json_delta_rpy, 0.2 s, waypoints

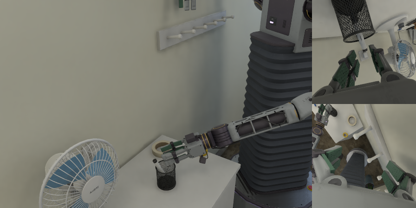R 570 -11 645, 0 0 -100, 0 -100 0, 112. L 758 414 149, 95 -6 -31, 7 100 1, 39. Camera 859 1197 779, -8 -89 -45, -99 12 -7

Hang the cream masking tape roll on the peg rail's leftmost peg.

{"right": {"position": {"x": 0.2, "y": 0.1, "z": -0.2}, "rotation": {"roll": 0.0, "pitch": -0.1, "yaw": 0.0}}, "left": {"position": {"x": -13.6, "y": -2.6, "z": 10.0}, "rotation": {"roll": 0.9, "pitch": 2.0, "yaw": -3.0}}}
